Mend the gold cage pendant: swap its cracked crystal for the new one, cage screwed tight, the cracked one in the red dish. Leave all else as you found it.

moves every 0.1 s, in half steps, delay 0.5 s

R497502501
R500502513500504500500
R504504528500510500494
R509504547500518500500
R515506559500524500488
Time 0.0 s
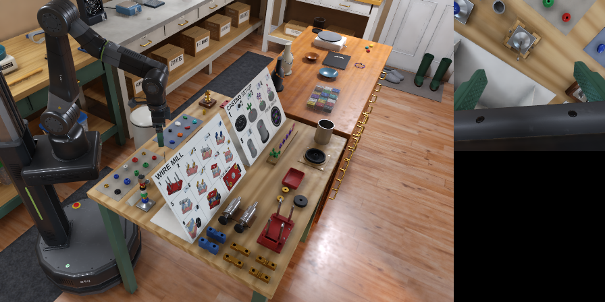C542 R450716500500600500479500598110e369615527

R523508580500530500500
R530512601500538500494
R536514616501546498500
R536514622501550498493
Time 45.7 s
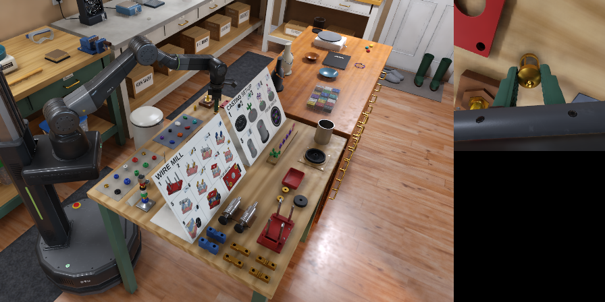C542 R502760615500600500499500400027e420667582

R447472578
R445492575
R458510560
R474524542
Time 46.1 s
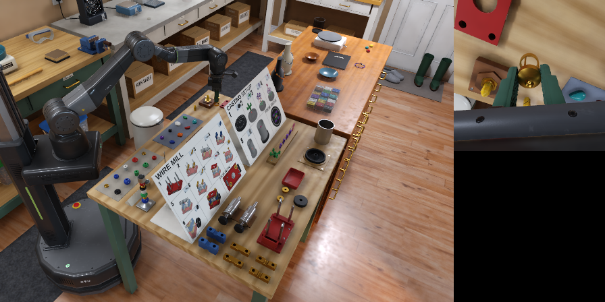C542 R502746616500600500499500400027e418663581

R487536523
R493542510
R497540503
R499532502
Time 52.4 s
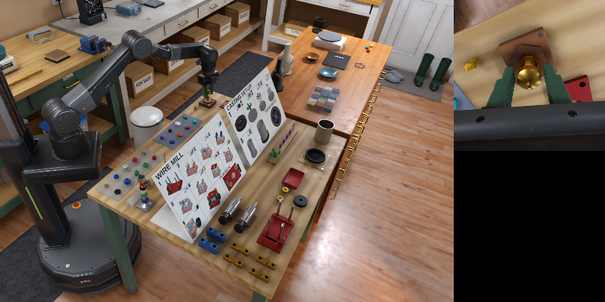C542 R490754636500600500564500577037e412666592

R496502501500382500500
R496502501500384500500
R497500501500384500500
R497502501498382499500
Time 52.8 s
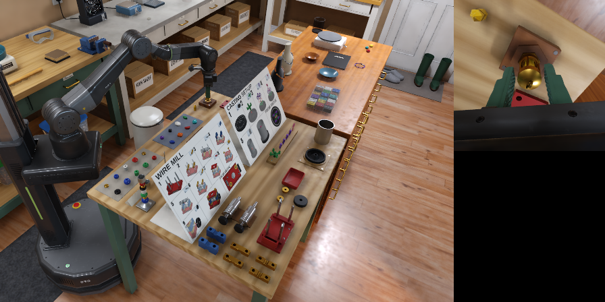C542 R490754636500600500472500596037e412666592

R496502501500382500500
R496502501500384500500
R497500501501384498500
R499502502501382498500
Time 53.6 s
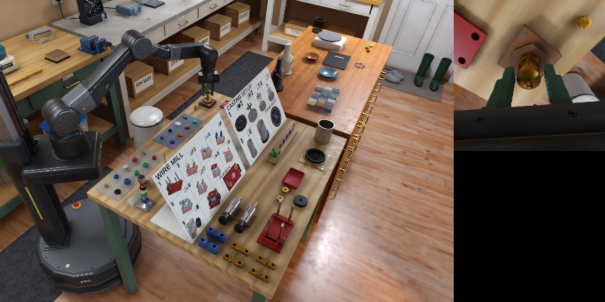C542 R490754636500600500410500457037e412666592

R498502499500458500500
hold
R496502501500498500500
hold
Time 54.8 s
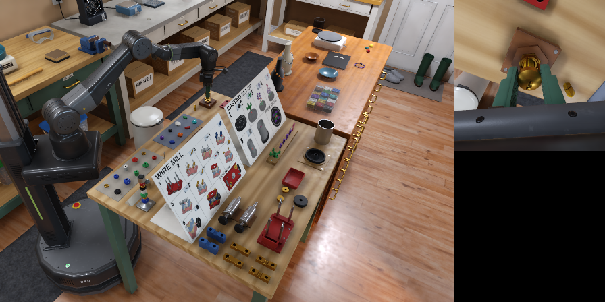C542 R490754636500600500495500400027e412666592

R497502501500618500500
R497502501500616500500
R497500501500616500500
R497500501500618500500
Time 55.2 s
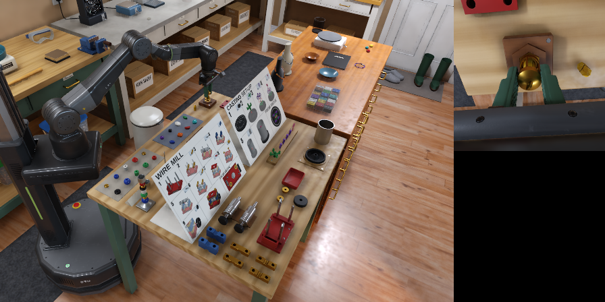C542 R490754636500600500434500425027e412666592

R497500503500618500500
R497500503501618498500
R497500503501618498500
R497500501501616498500
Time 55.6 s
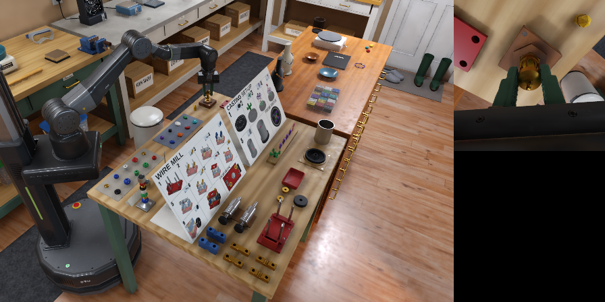C542 R490754636500600500400500501027e412666592

R497500501501616498500
R497502501501618498500
R497500501501618498500
R497500501502618501500
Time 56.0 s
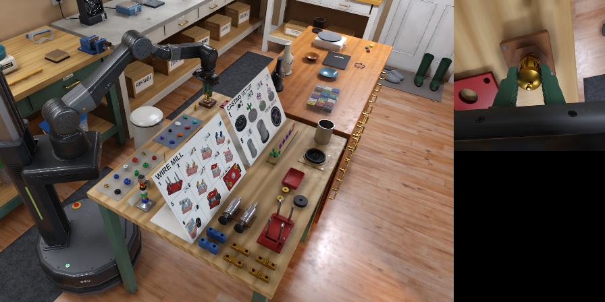C542 R490754636500600499437500578027e412666592

R497500501500618500500
R497502501501616498500
R496502501501616498500
R496502501500614500500
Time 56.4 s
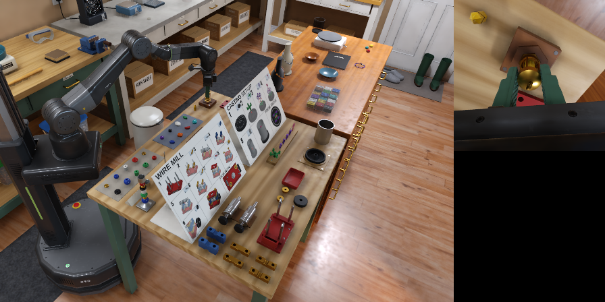C542 R490754636500600499518501598027e412666592

R497502501500598500500
R497502501500576500500
R496500501500544500500
hold
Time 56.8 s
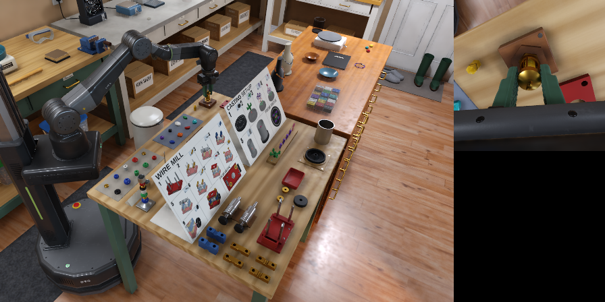C542 R490755636500600500587500550027e412666592

hold
hold
R496502501500500500515
R497502501500500500510
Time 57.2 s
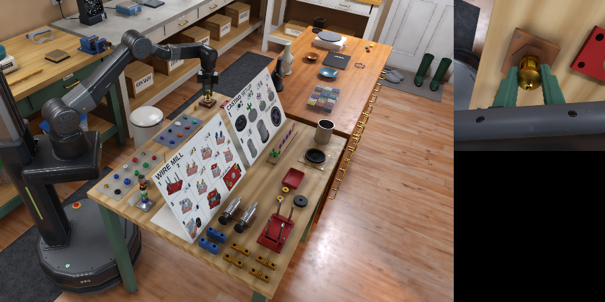C542 R490755636500600500599500487027e412666592

hold
hold
hold
R496500499
R496500499498484499500
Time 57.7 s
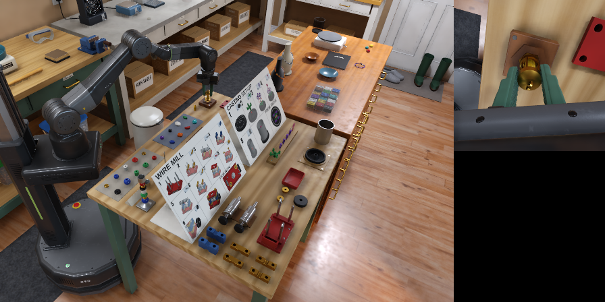C542 R490755636500600501599500484027e412666592

R497502501498458499500
R497504501500428500500
R497502501500402500500
R497500501500388500500
R497500501500382500500
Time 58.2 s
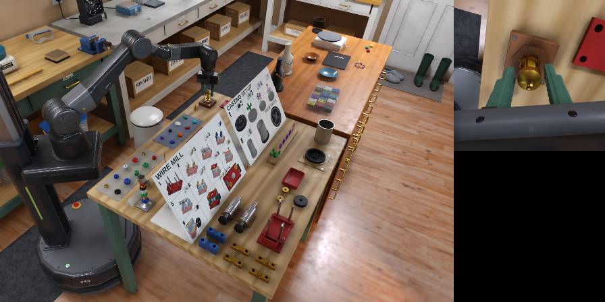C542 R490754636500600500599500485037e412666592

R498502499500382500500
R497502501500384500500
R496502501500384500500
R496500501500382500500
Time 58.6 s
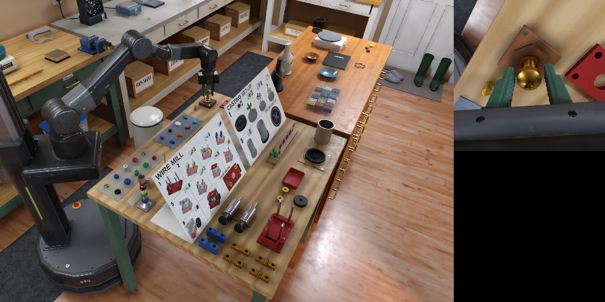C542 R490755636500600500594500533037e412666592

R496500501498382499500
R497502501498382499500
R497502501500382500500
R497500501500384500500
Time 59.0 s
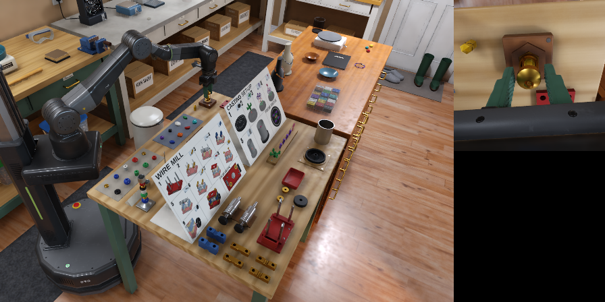C542 R490755636500600500526500597037e412666592

R496500501500384500500
R496500501500382500500
R496500499500382500500
R496502501500384500500
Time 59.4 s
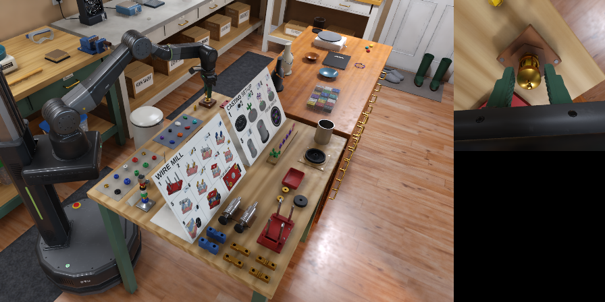C542 R490755636500600500442500582037e412666592

R497502501501384498500
R497500501501382498500
R497500501500382500500
R497502501498382499500
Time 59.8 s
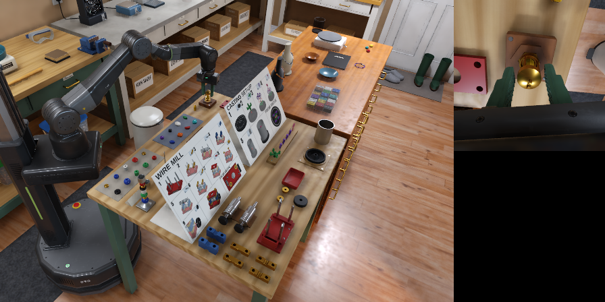C542 R490754636500600500400500509037e412666592

R497502501498394499500
R496502501500412500500
R496502501500440500463
R498502499500472500500
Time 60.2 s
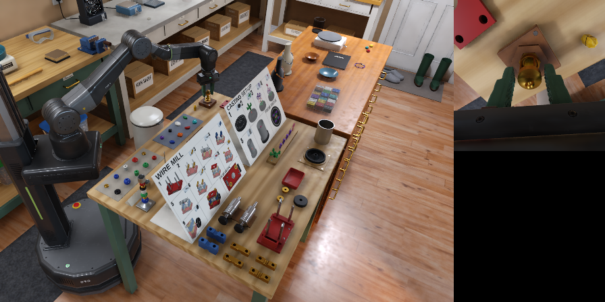C542 R490754636500600500429500430037e412666592

hold
hold
hold
hold
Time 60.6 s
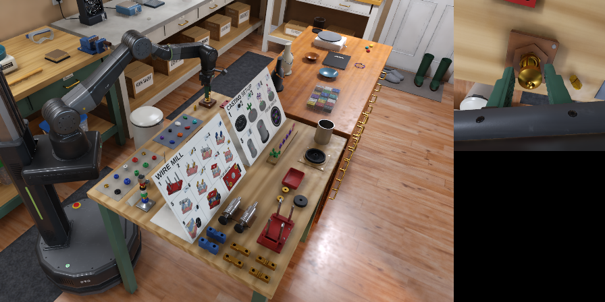C542 R490754636500600500493500400037e412666592

R496502501501516498500
R496502501501544498500
R496502501500574500500
R497502501500598500500
R497502501500612500500
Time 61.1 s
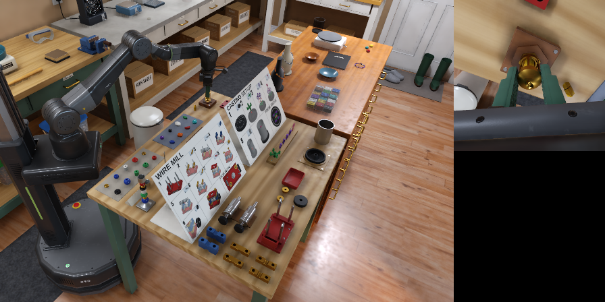C542 R490754636500600500500500400027e412666592

R497502501500616500500
R497502501500618500500
R497502501500618500500
R497502503500618500500
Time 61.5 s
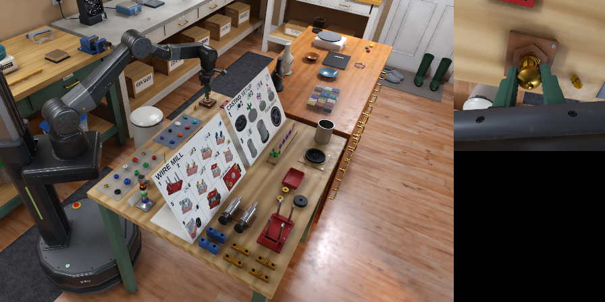C542 R490754636500600500461500408027e412666592

R497502503500618500500
R497502503500616500500
R497502501500616500500
R497502501500618500500
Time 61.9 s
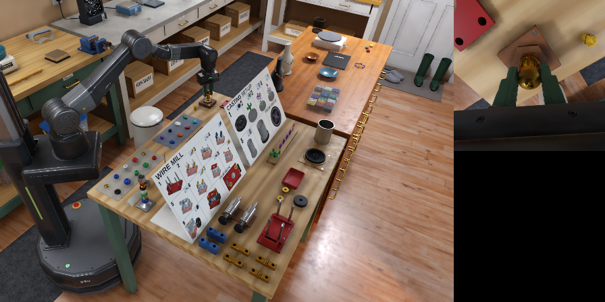C542 R490754636500600500405500470027e412666592

R497502501501618498500
R497502501501618498500
R497502501501618498500
R497502501502616501500
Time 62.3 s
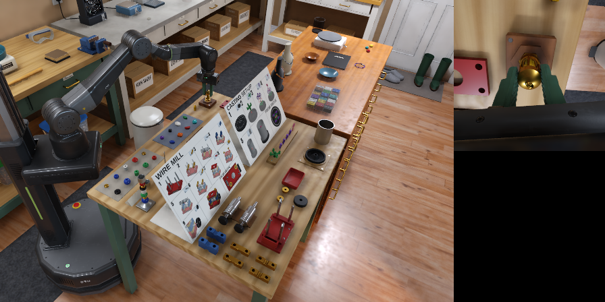C542 R490754636500600499415500553027e412666592

R497502501502616501500
R497502501501618498500
R497504501501618498500
R497504501500618500500
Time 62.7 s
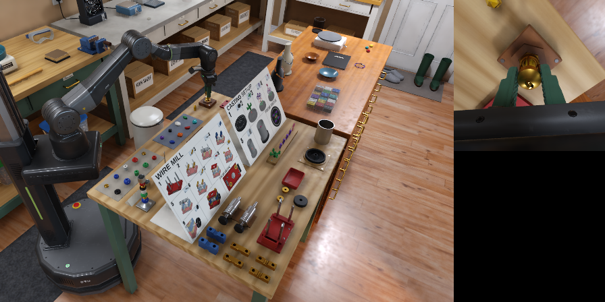C542 R490754636500600499486501599027e412666592

R497504501500618500500
R497504501501606498500
R497504501501588498500
R497502501500560500500
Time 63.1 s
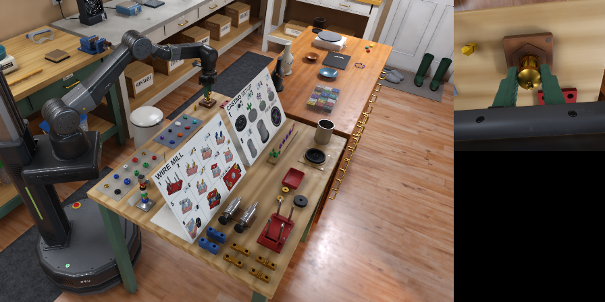C542 R490755636500600500567500575027e412666592

R497502501500528500500
hold
hold
R497502501501500498514
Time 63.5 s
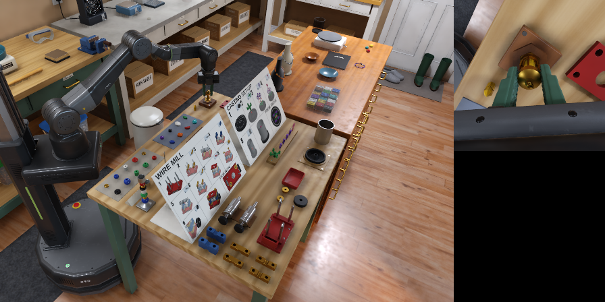C542 R490755636500600500600500503027e412666592

R497502501501500498510
hold
hold
hold
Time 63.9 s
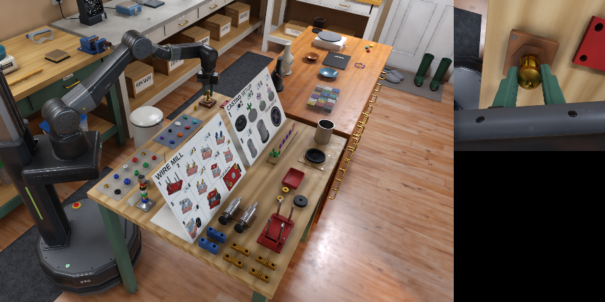C542 R490755636500600500599500484027e412666592

R496502501
R496502501500494500500
R496502501500470500500
R497500501500442500500
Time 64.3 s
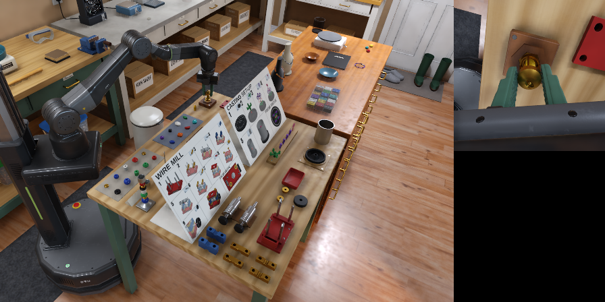C542 R490755636500600500599500483037e412666592

R497500501498414499500
R497502501498394499500
R496502501500384500500
R496500499500382500500
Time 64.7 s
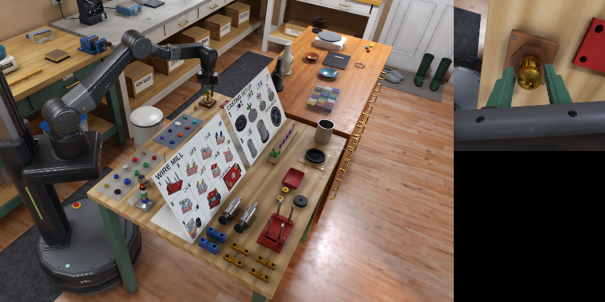C542 R490755636500600500600500493037e412666592

R497500501500382500500
R497502501500384500500
R497502501500384500500
R496502501500382500500
